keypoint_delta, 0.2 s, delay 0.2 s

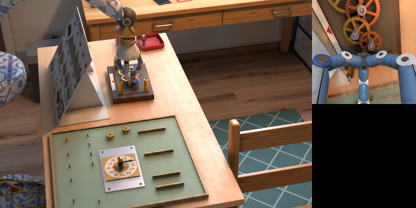R -121 1100 1672, -1 100 0, 80 1 -60, 7, tips 0 -11 132, 10 5 132, -10 5 132. Base. Camera 1183, -1 59 80, 100 2 0

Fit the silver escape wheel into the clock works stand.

R499509501507500495496500503t500506496i492495494m508495495 B500500500
